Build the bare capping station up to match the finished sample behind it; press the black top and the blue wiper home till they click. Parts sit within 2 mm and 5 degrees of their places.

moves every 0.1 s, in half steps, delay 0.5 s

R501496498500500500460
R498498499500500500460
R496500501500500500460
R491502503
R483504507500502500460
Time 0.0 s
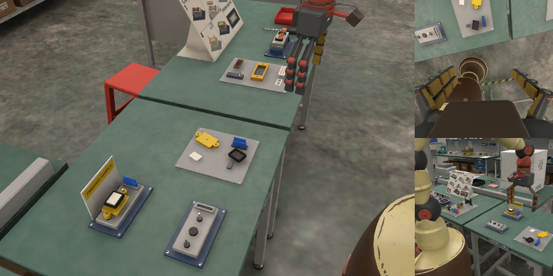C542 R558611434500600500553500585132e603494353

R475506513500502500460
R467508517500502500460
R460510519502502501460
R455512523501502503465
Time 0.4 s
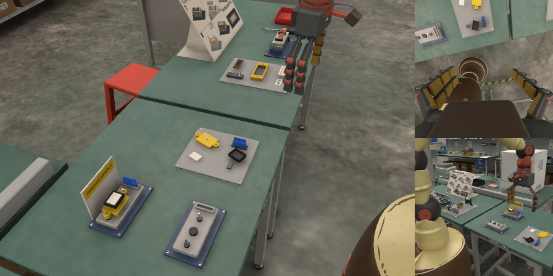C542 R557612434500600500553500585128e603494354

R450514524
R443518526500504500500
R436524528
R431528530502504501500
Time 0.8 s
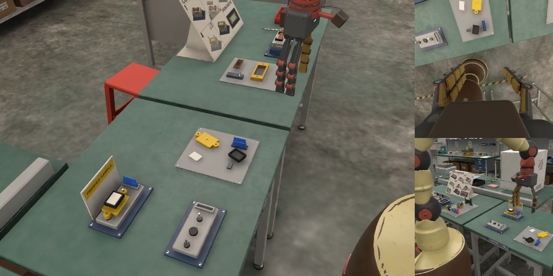C542 R551614438501600500554500584094e599495358

R428532533501504503500
R428536533501504503500
R430542534501504503500
R434548535501504503500
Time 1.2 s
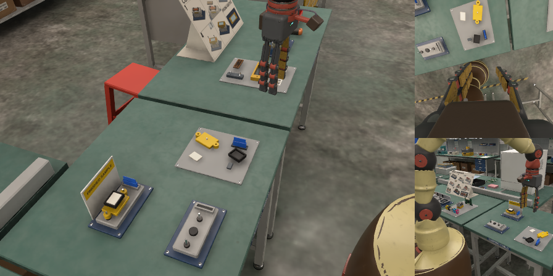C542 R539618443501600500556500583063e592499366

R436554536501504503500
R437558532501504503500
R440560529501506503500
R443562528
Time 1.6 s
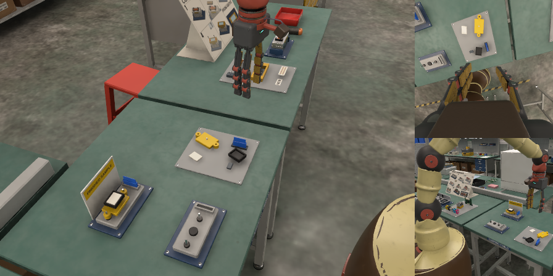C542 R524625451501600499558500581063e582505376

R448564525504504501500
R453564521504504501500
R461562517501504503500
R470562513501504503500
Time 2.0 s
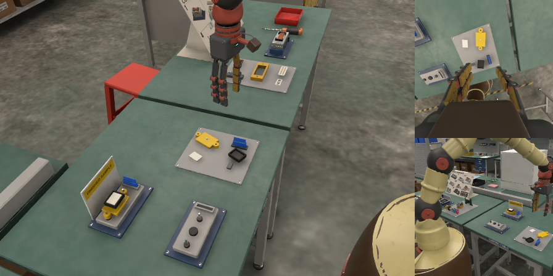C542 R510638458501600499561500580063e570516387

R478562510
R485560508501502503500
R490554505501504503500
R495548503
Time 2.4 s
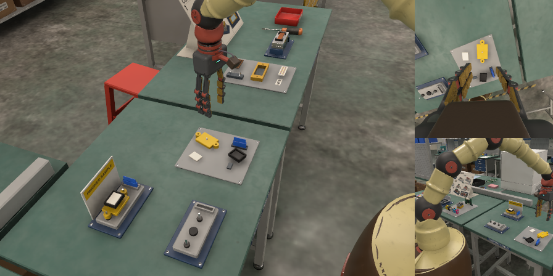C542 R499652464501600500563500577064e561528395

R498540499502502501500
R499530497
R501522498
R501512498
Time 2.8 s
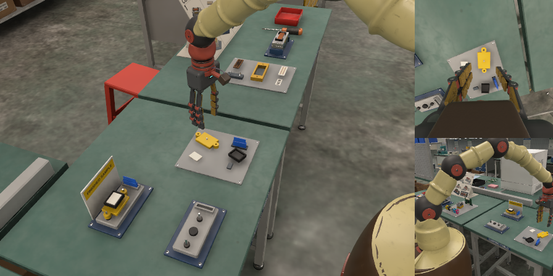C542 R494665466500600500565500576063e555538400

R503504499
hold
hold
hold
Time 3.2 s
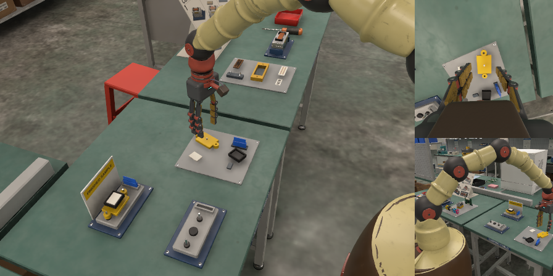C542 R494674467500600500566500575063e552543402

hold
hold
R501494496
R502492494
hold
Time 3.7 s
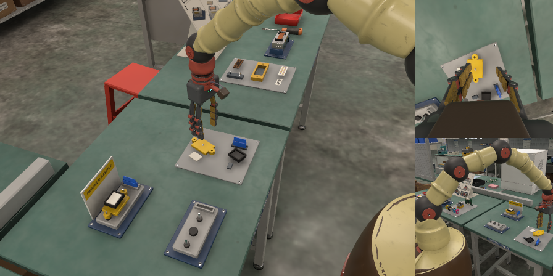C542 R494675467500600500566500575063e552545403

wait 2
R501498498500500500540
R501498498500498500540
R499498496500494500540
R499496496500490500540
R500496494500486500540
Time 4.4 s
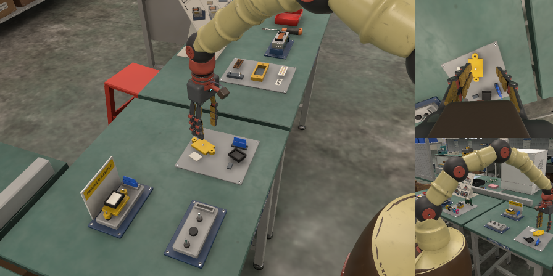C542 R494675466500600500566500575063e552544403

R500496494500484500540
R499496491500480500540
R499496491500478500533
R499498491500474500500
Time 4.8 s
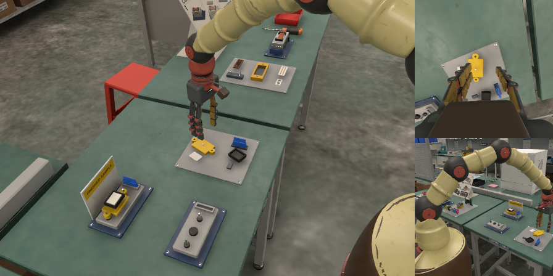C542 R494675466500600500564500577064e552544403

R499498491502472501500
R499498491502470501500
R499498491500468500500
R497500491500466500500
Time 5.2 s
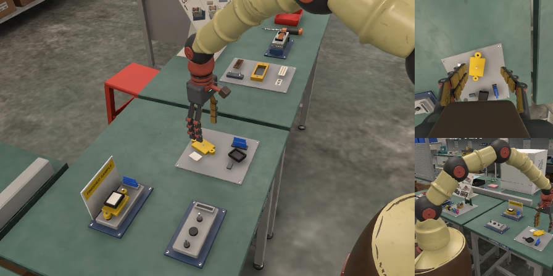C542 R493675465500600500553500585091e552544402

R497502491500466500500
R497500489500464500500
R497500489500462500500
R497502491500462500500
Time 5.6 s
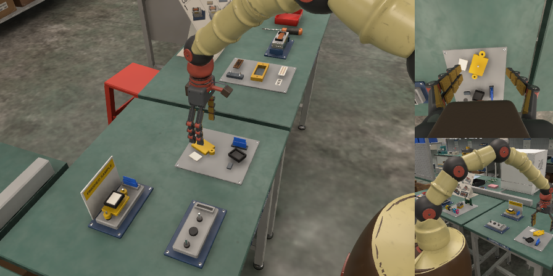C542 R493676464500600501535499594111e551544401

R499504491500462500500
R499504491500462500500
R499504491500462500500
R501506492500464500500
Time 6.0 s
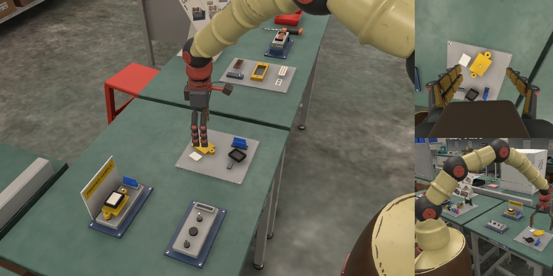C542 R492676462500600500509500600111e551544401

R500506494500464500500
R499504496499466502500
R501504496499468502500
R503506497500470500500
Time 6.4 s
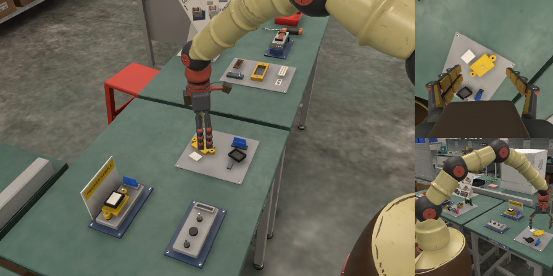C542 R491678460500600500481500598111e550544400

R503506497502472501500
R501504498502474501500
R501502496500476500500
R501502496500480500500
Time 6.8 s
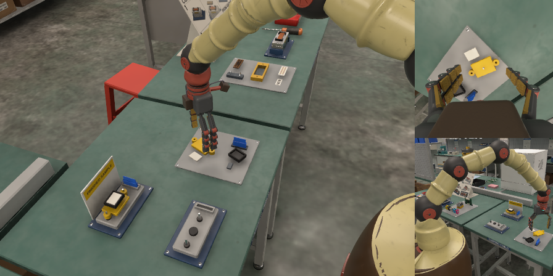C542 R491680459500600500456500590111e549545400

R501502498500482500500
R501500498500486500500
R501498498500488500500
R503498499500492500500
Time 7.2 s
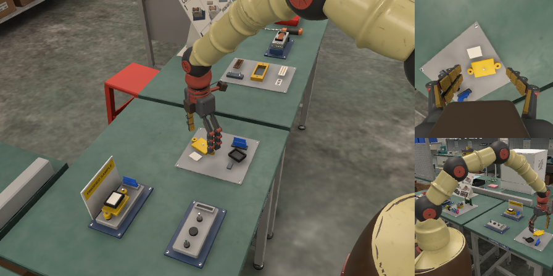C542 R491681459500600500439500579111e549546400

R503498499
hold
hold
R501498498
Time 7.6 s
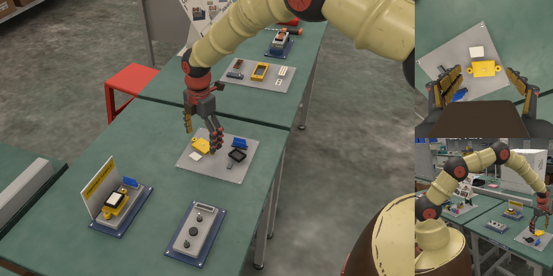C542 R491682459500600500430500572111e549547401

R501500498
R501502498
R501506498500498500500
R501508498
R503508499
R503506499
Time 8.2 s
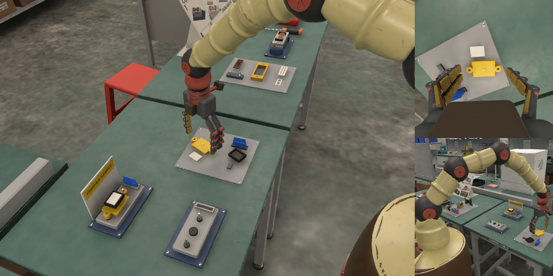C542 R491683459500600500428500569111e549547401

R503508499
R501508498
R499508497
R500504500
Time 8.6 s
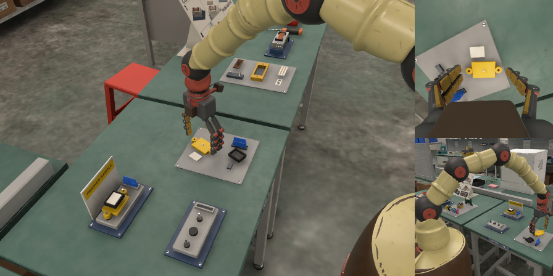C542 R491685459500600500427500569111e548548401

R501502498
hold
hold
R503496499
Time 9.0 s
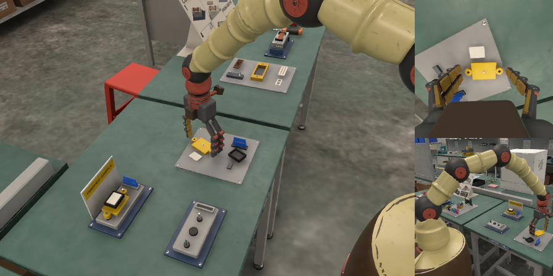C542 R491687459500600500427500569111e548550402

hold
hold
R501498498502500501478
hold
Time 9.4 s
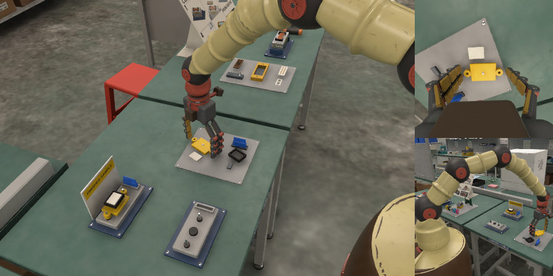C542 R491688459500600500427500569111e547551402

hold
hold
hold
hold
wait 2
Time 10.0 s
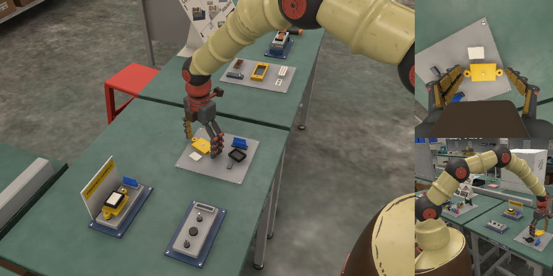C542 R491688459500600501427499569111e547551402

hold
hold
R503496499500500500490
hold
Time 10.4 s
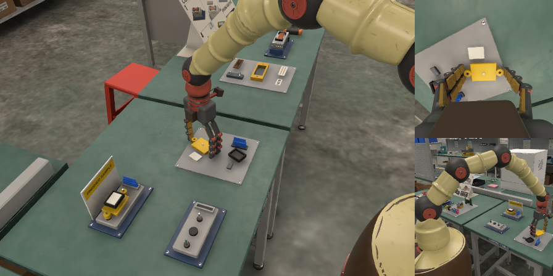C542 R491688459500600500427500569097e547551402

hold
R501496498
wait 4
R501492498
R501488496
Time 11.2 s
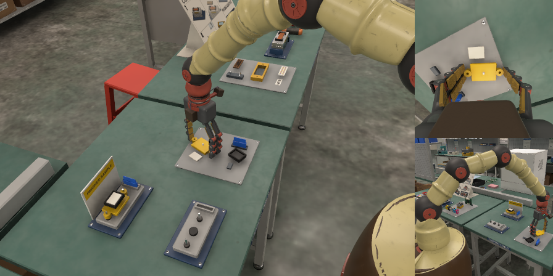C542 R491688459500600500427500569096e547551402

R503480497
R503474497
R502464494500502500500
R501458490500506500500
R502454482500512500500
R502452475498518499500
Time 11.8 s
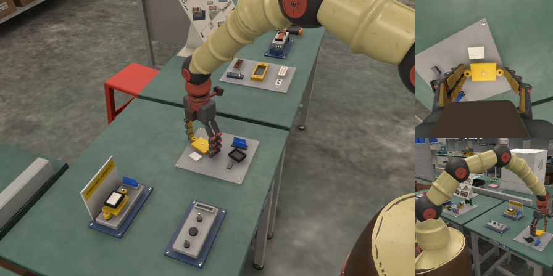C542 R491687459500600500427500569096e547550402

R499450464498522499500
R498452453500524500500
R496456442500526500500
R497460432498526499500
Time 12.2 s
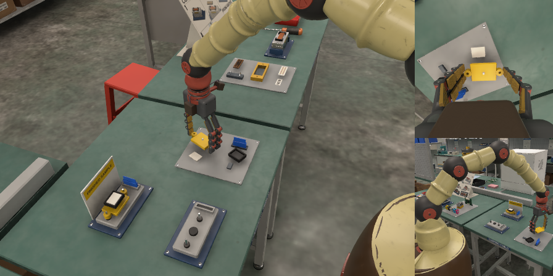C542 R491680458500600501429499571096e549546400

R500464424498528499500
R501470418498530499500
R501474414498532499500
R499480411498532499500
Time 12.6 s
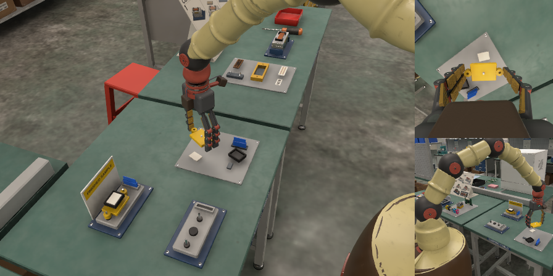C542 R491672452499600501440499580096e551537394

R498484411498532499500
R496486410498534499500
R495488412498534499500
R497492413498532499500
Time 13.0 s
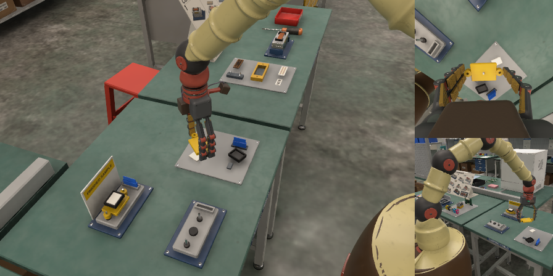C542 R490665434499600501461499592096e553528385

R497496413500532500500
R498500415500532500500
R499502420497530501500
R499504426497528501500
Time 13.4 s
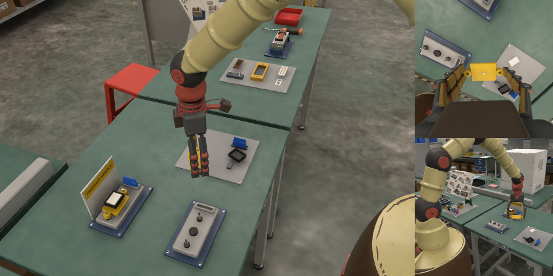C542 R489662416500600501484499599096e554522374

R499508432497526501500
R500514437498524499500
R497518444498522499500
R498520453500520500500
